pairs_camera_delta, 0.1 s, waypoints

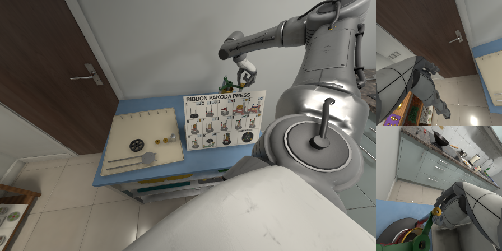R 324 -247 742, -1 63 78, 94 28 -22, 20, tips 15 31 134, 26 68 135, 7 66 135, -11 47 60. L -560 -24 247, 0 64 77, 57 63 -52, 104, tips 9 10 133, 25 -112 135, 7 -113 135, -11 -113 131. Base. Head -35 50. Camera 641, 0 -63 -77

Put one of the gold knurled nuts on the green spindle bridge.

R: position x=+0 y=+1 z=+0 rotation rx=-0.5 ry=+17.1 rz=+20.4 grip=+1 thumb thumb_x=+0 thumb_y=-1 thumb_z=+0 index index_x=+0 index_y=+1 index_z=+0 middle middle_x=+0 middle_y=+1 middle_z=+0 ring ring_x=+0 ring_y=+0 ring_z=+0 | L: position x=+1 y=+0 z=+0 rotation rx=+0.1 ry=+0.0 rz=+0.0 | base forward=+0 left=+0 turn_left=+0.0 | head pan=+0.9 tilt=-0.3
